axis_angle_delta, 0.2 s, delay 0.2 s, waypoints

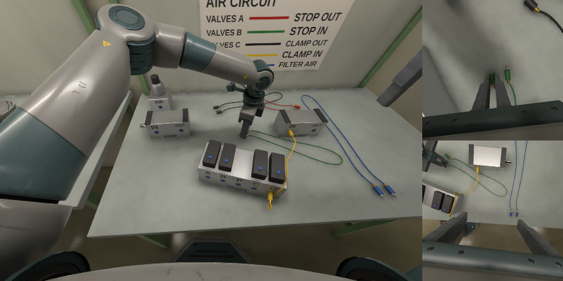R 404 -421 1124, 0 0 -100, 0 -100 0, 128. L 575 -133 821, 0 0 -100, 92 -38 0, 13. Base. Camera 132 -2 1318, 63 1 -77, 2 -100 0

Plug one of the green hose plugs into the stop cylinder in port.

right position: 0.0 0.0 0.0; rotation: -0.57 -0.81 0.17 0.1
left position: -1.2 4.6 5.5; rotation: 0.01 0.02 -1.00 7.6; gripper: 0.0
base: 0.0 0.0 0.1
